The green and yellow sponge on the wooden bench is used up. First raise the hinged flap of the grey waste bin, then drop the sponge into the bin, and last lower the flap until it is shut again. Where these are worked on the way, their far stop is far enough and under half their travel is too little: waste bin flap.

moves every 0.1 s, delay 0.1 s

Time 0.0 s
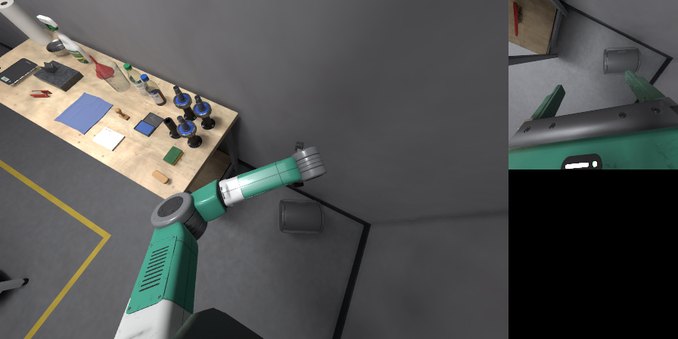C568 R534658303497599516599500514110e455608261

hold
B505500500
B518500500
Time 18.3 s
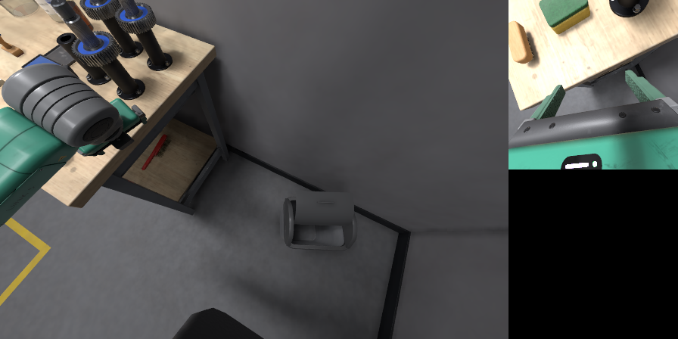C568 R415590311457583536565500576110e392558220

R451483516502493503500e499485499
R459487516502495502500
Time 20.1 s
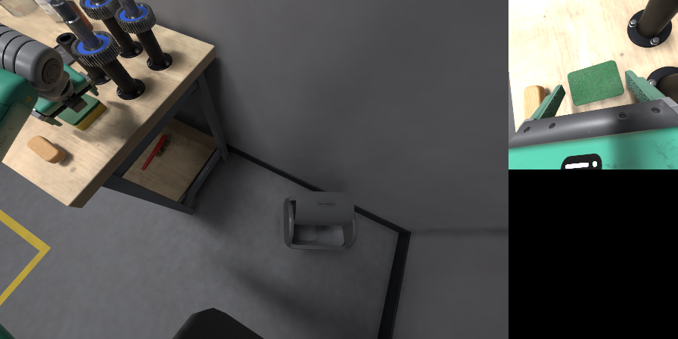C568 R378594334449580530551500586110e396558231

R499508501
hold
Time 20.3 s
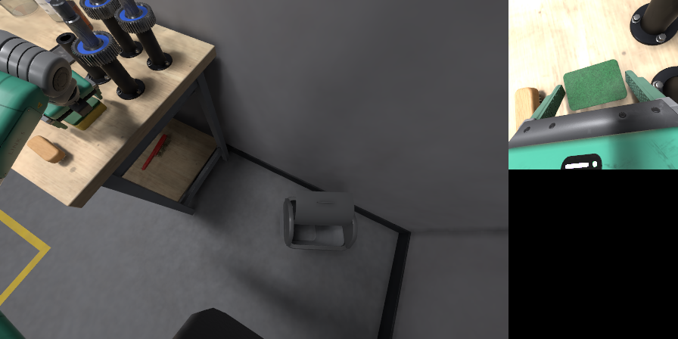C568 R378597335449580530551500586110e396560232

hold
R500501500500500500461
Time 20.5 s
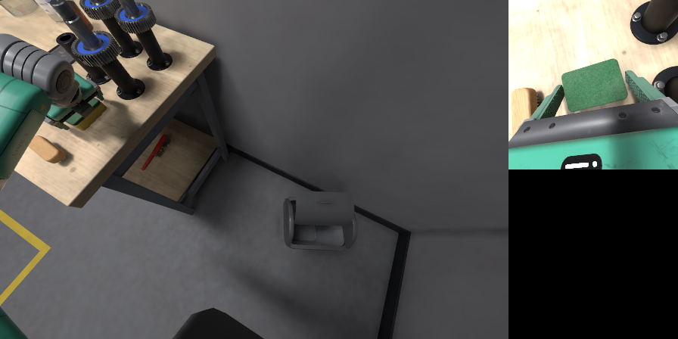C568 R378598335449580531551500586110e396560232

hold
R500500500
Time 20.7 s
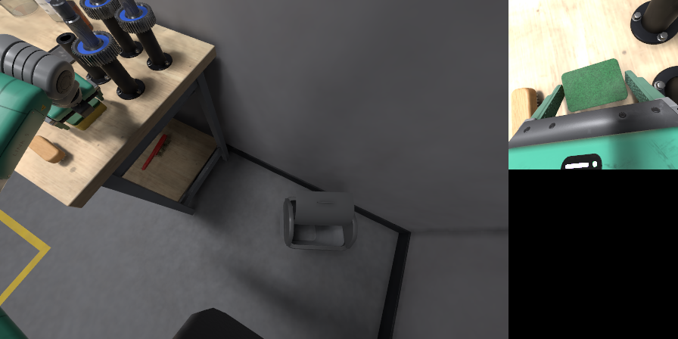C568 R378598335449580530551500586098e396560232

hold
hold
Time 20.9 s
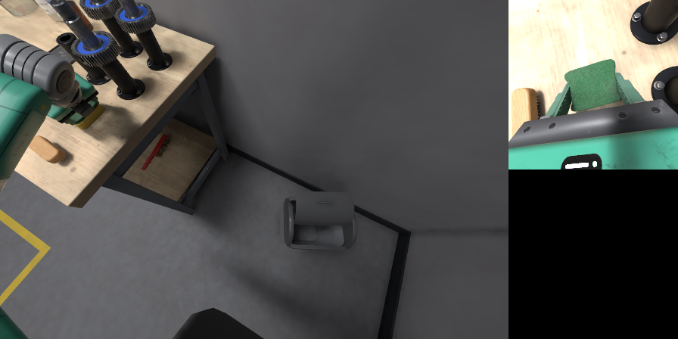C568 R378598335449580531551500586073e396560232

hold
R500499500
R500491499e499493498
R502482497e498487497
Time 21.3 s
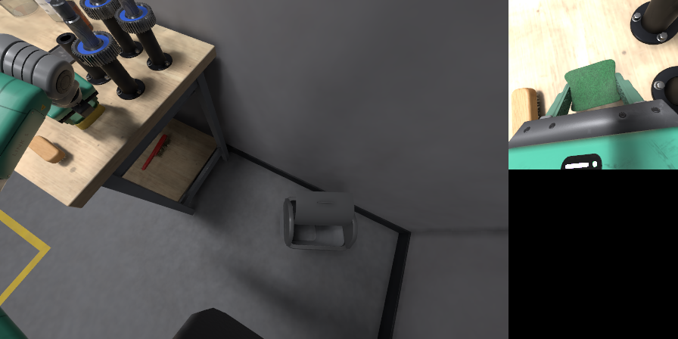C568 R378598335449580531551500586073e396560232

R505474493
R508472488
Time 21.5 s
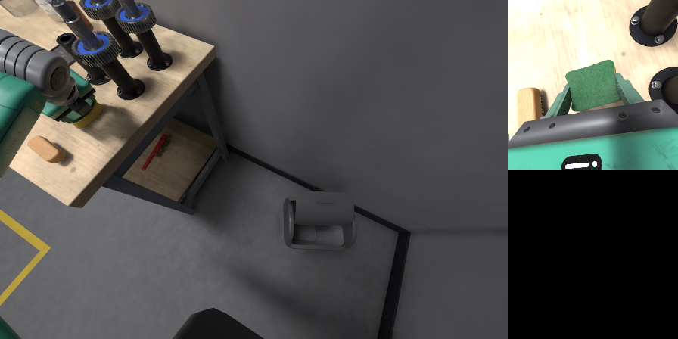C568 R378595334449580531551500586072e396558231

R511475483
R513482481
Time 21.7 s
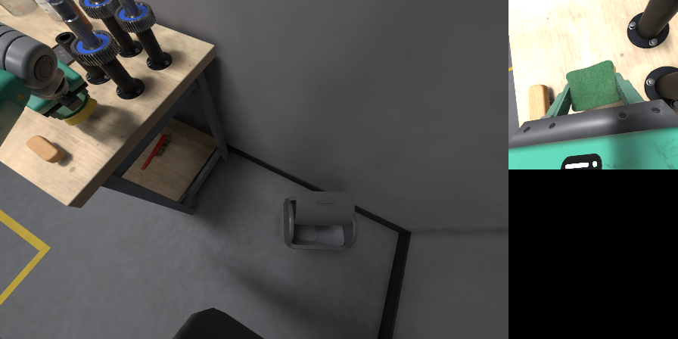C568 R379588332448580531551500586072e395555230

R512487483
R510492487
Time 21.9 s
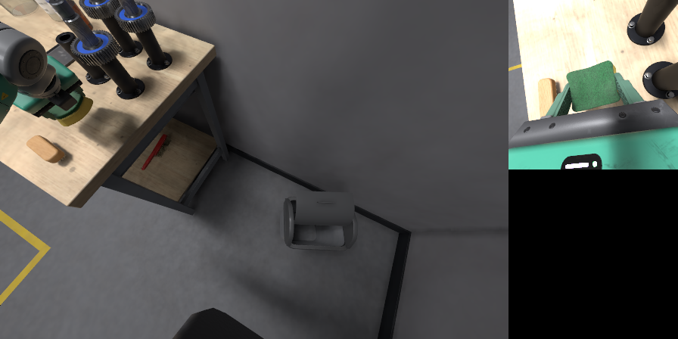C568 R382584328448580531551500586072e394553227

R505496493
R502499497
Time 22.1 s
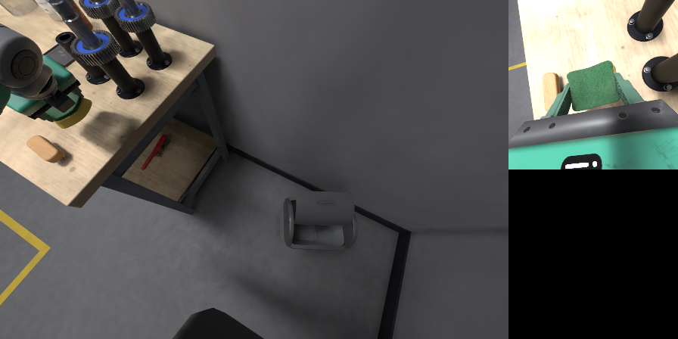C568 R384583325448580531551500586072e393552225

hold
hold
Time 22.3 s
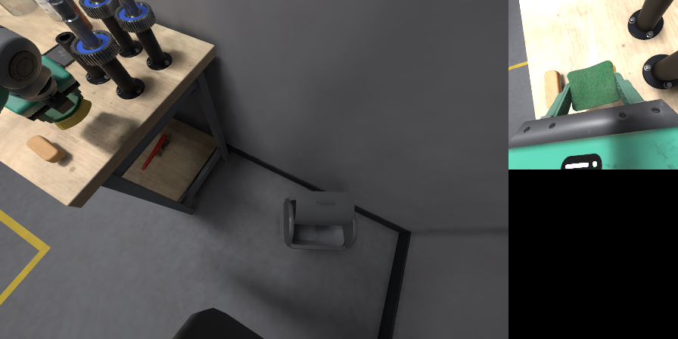C568 R385582325448580531551500586072e393552225

R509497495
R520495490
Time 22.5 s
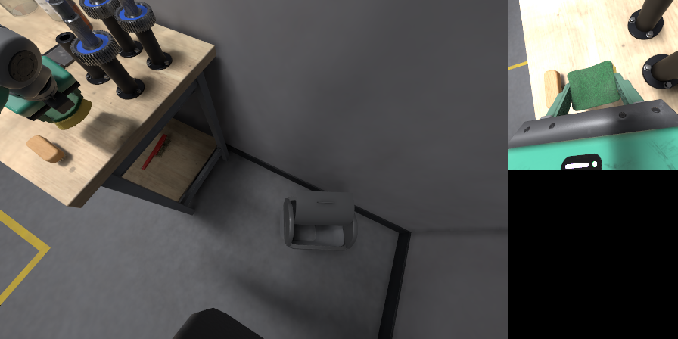C568 R385582324449580530551500586072e393552225

R533498486500501500500
R542503484499502499500
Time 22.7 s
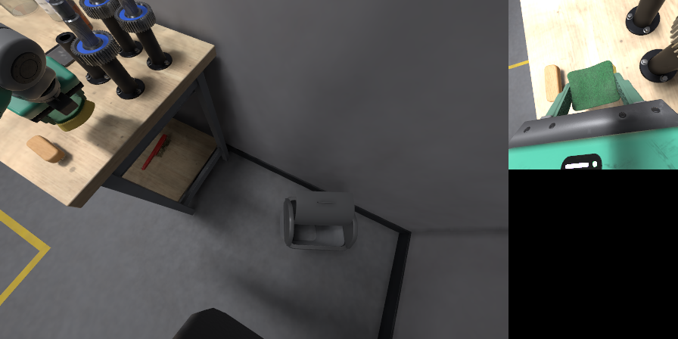C568 R390581322448580531551500586072e393552224

R549508482499503498500e500501500
R553512481498504497500e500489499
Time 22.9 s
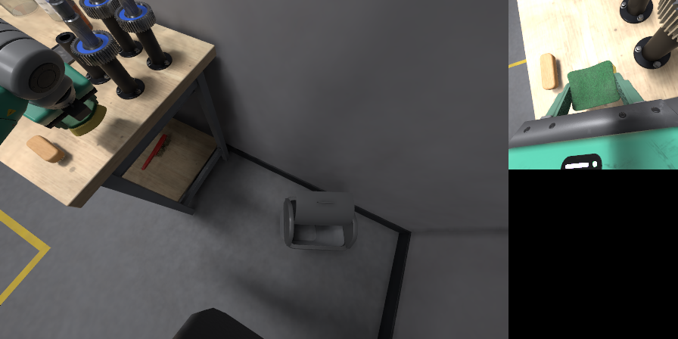C568 R399582319450580531553500585072e393553224

R554516481498505496500e501491502
R554519482498506496500e501493503
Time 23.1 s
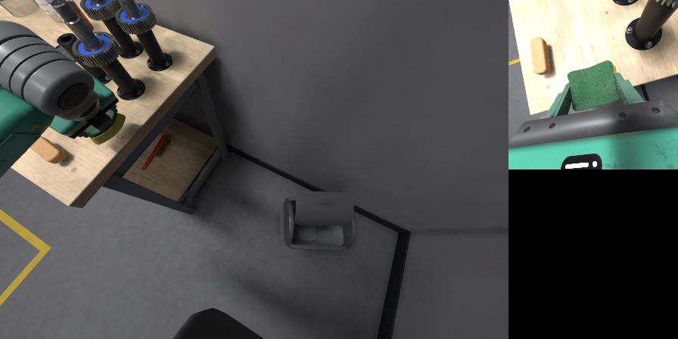C568 R410585315452581532555500583072e393552223

R555521483498507495500e503493507
R555522483498508495500e503498508
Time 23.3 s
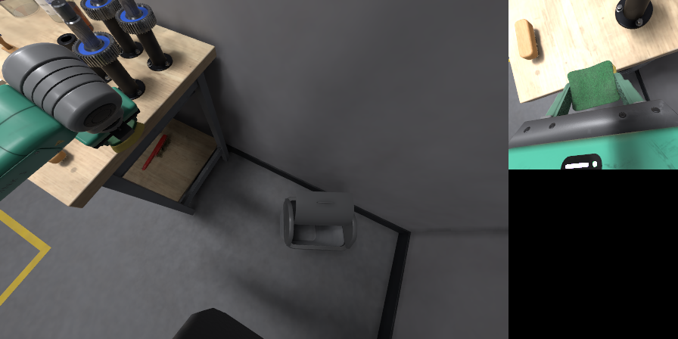C568 R420589311455583534559499581072e393551224

R554522483499508495500
R554523482499508496500
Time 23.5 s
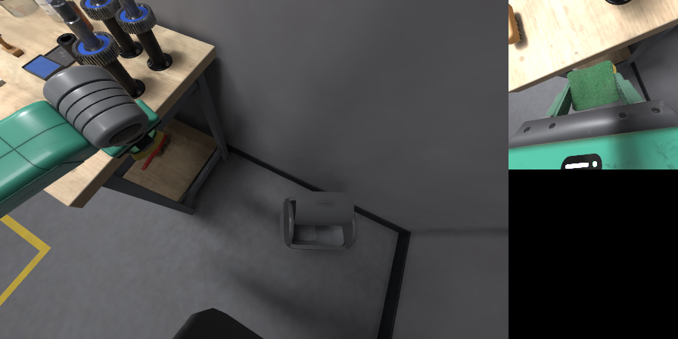C568 R431592308460584535563498577072e394549226

R554523483499508496500e508510520
R554524484499508497500e509498522
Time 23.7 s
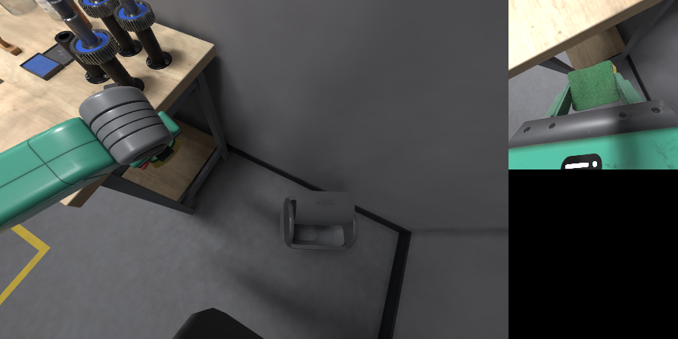C568 R442596304464585537567496574072e395551229

R553525484500508497500e513495525
R552525484500508497500
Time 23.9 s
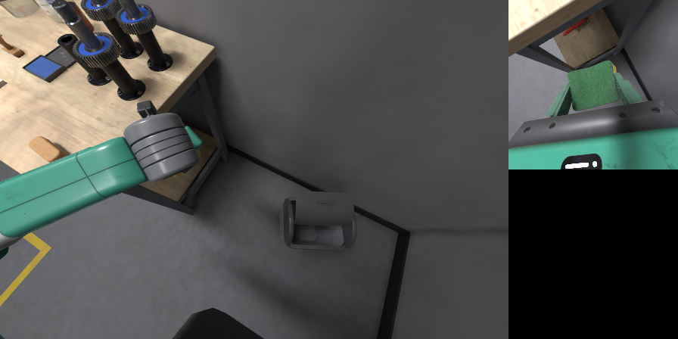C568 R453603301467586539571495570072e397554233

R552525483500509497500
R552524483500509497500
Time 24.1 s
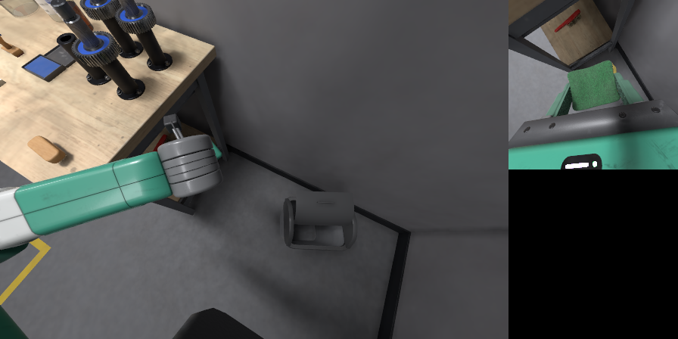C568 R463607298471587541575494566072e400553238

R552526483500509497500
R552526483500509497500
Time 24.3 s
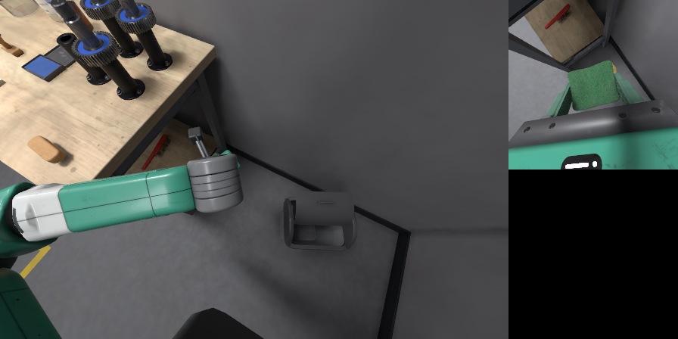C568 R474612294475587543579492561072e404556244

R552526483501510497500
R551526482501510497500
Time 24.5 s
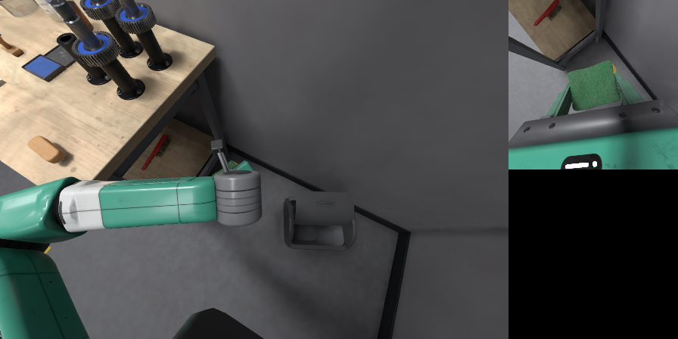C568 R484618291480587545582491556072e409561251

R550526482501510497500
R551526482501510497500
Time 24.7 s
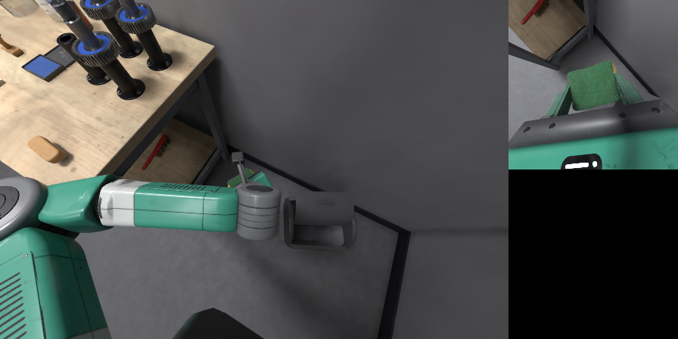C568 R495623287484587547586489550072e415565257

R551526482501510497500
R551527482501510497500
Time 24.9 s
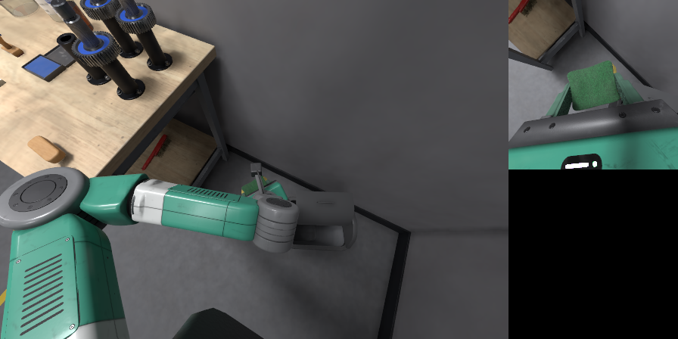C568 R505628283489587548589487544072e423570263

R550527482501510497500
R550527481501510497500
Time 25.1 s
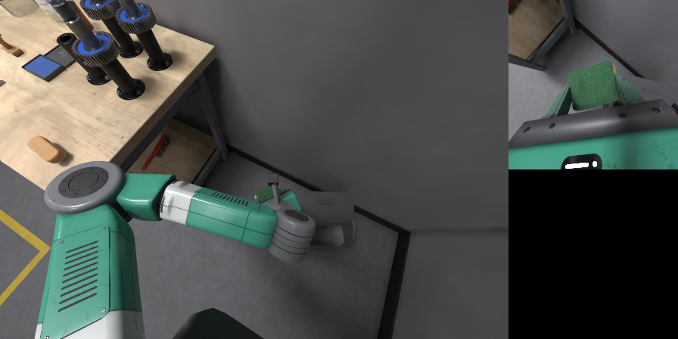C568 R515634280494587549591485538072e432575267

R550528481501511498500
R550528481501511498500
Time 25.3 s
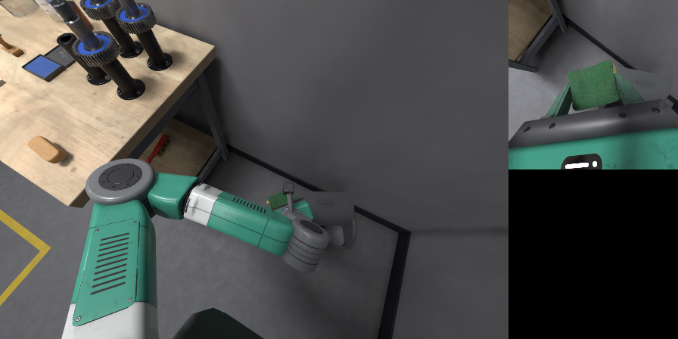C568 R525639276499586550594483531072e441579271

R549528481501510499500
R548528481502510500500
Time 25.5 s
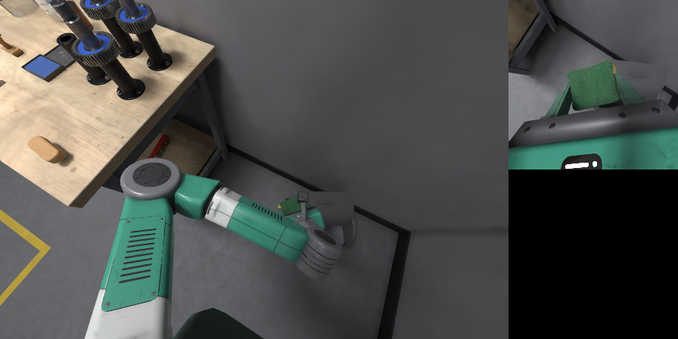C568 R535645272504586551595482524072e450584273

R547528481503510502500
R547530481503510504500
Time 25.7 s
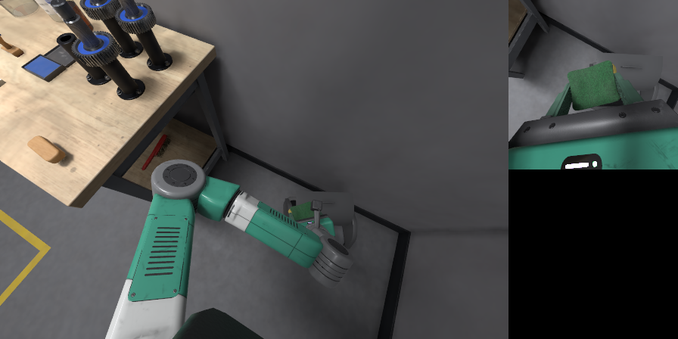C568 R545651268506585552597482517072e461588274

R545531482503509506500
R543533483503509507500
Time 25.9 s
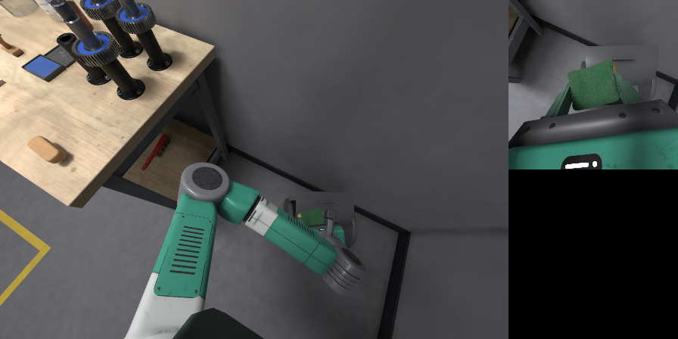C568 R554657264507584553598486510072e472592274

R541537483503508507500
R538540484502507507500
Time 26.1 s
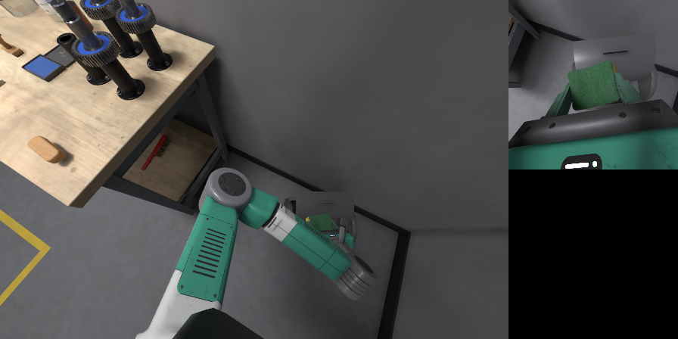C568 R563664261506583555599491504072e484595272

R533544486501506506500
R528547489500504505500e533522475
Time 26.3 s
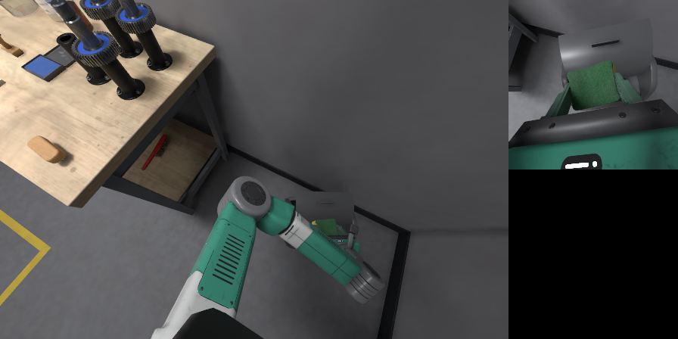C568 R570673257504583556600496499072e494599268

R521547491500502503500e524524474
R515545494
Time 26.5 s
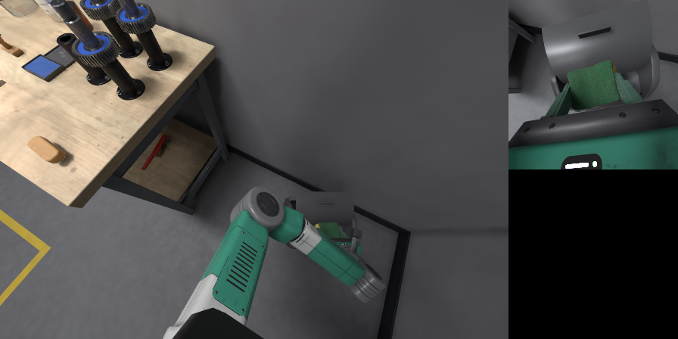C568 R576683255502583556600499497072e502603263

R508539497500501500500
R504532499
